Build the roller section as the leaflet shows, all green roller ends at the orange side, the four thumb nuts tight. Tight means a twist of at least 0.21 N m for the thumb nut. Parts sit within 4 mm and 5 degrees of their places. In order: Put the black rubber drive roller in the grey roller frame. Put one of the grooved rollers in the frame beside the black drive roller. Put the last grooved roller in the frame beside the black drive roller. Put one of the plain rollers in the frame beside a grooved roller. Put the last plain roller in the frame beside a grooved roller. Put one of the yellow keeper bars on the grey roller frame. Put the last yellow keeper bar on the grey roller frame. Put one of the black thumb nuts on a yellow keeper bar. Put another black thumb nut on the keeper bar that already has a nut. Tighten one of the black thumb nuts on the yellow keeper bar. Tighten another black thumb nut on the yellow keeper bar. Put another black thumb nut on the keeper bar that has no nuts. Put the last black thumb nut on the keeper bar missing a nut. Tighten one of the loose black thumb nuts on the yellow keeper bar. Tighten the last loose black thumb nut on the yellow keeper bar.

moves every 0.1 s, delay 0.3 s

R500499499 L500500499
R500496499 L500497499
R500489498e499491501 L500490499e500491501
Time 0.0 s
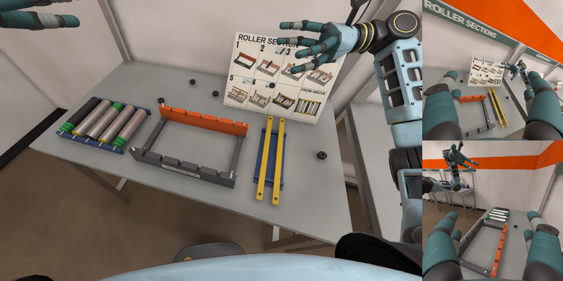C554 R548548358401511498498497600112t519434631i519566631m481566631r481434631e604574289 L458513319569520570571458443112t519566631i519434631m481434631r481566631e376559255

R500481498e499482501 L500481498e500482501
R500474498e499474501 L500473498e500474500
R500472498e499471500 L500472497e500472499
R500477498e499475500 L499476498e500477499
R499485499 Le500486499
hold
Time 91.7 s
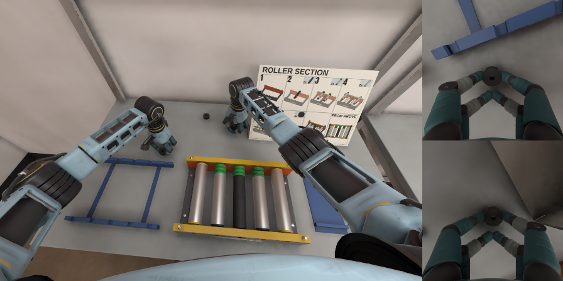C554 R526647375500600500577500436024t519481631i519521631m481507627r481494627e555584304 L452647350500600500409500542024t518519631i519479631m481493626r481507626e414586284

R497447483501476500500e523500500 L508444495502499500500
R499450478503463500500t500511496i500480492e529502497 L519437490508497498500
R502458476505455499500e532502495 L532439484514495497500
R505468475507451499500e534504492 L546452478516492495500
R507475475508450498500 L557469474512490494500
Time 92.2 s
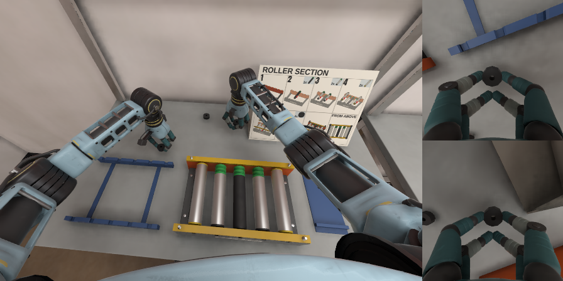C554 R525633373500600502585501448024t519481631i519521631m481507627r481494627e563585303 L453634349500600502409499542024t518519631i519479631m481493626r481507626e411582284

R508480477510450498500 L561486474500489497500
R508484478511450497500 L560498476488489500500
R509487479512450495500 L550504480484491503500e544494523
R510489479513450493500 L539505485486494503500e535489520
R509491478513450492500 L523503489491496502500e520489513
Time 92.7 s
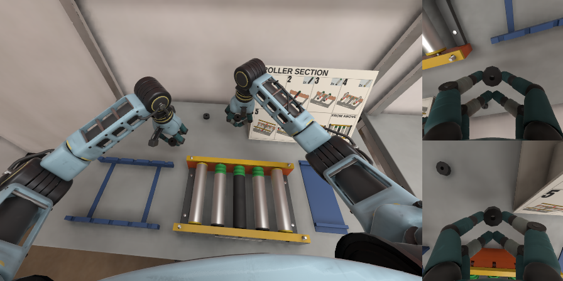C554 R527621364497599514599501517024t519481631i519521631m481507627r481494627e577587299 L474620341504599513404500530024t518519631i519479631m481493626r481507626e415583286

R508492478513451490500
R508493478512451489500 L503500496
R509494479512452487500 L500500498500500500500
R510496480510452485500
R510496480509452484500
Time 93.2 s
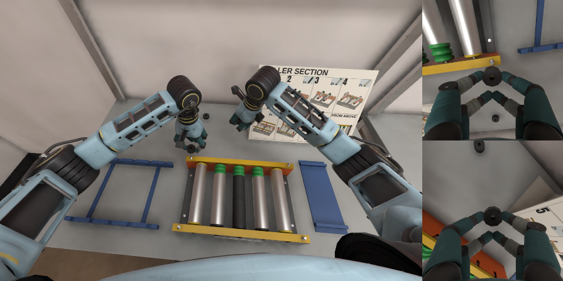C554 R530618357494596528572485568024t519481631i519521631m481507627r481494627e590586293 L484621337500600500403500524024t518519631i519479631m481493626r481507626e424580291

R510497480506452483500e525482491
R510497481505452482500
R510498481504452481500
R511499481503452481500
R511500481502453481500
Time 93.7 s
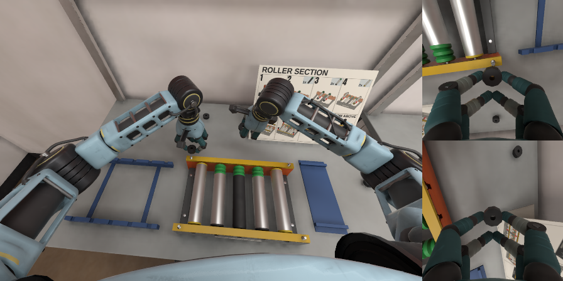C554 R534616349492593536504465593024t519481631i519521631m481507627r481494627e601580288 L484621337500600500403500524024t518519631i519479631m481493626r481507626e424580291

R511499482502453481500
R511500482502453481500
R511500482501452482500
R511501482500452482500
R511501482498452482500
